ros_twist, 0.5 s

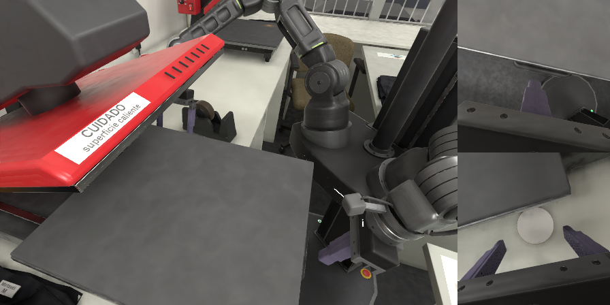R 510 -398 82, 23 23 -95, 67 -74 -2, 110. L 373 197 118, 24 -25 -94, -71 -70 0, 0. Camera 668 317 599, -35 -67 -66, -90 44 3

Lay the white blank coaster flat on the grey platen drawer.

right_twist: {linear: {x: 0.031, y: 0.021, z: -0.043}, angular: {x: 0.03, y: -0.06, z: 0.12}}
right_gripper: {position: 0.110}
left_twist: {linear: {x: 0.000, y: 0.000, z: 0.001}, angular: {x: 0.00, y: 0.00, z: 0.00}}
left_gripper: {position: 0.001}
